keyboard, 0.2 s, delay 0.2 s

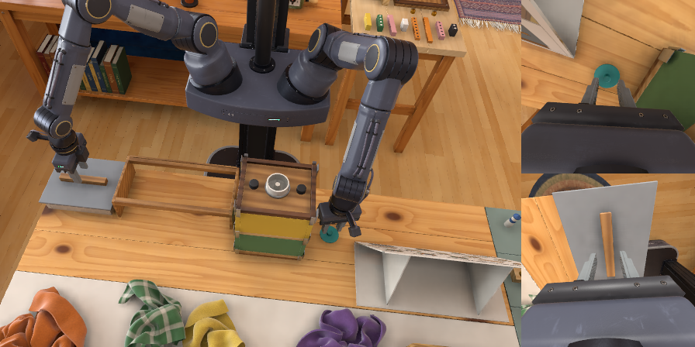R -472 1023 695, 0 100 0, 9 0 100, 42. L 272 1070 559, 0 100 0, -99 0 -17, 34. Camera 1122, 5 82 57, 100 -6 0

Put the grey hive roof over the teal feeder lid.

L> d2 f15 w1
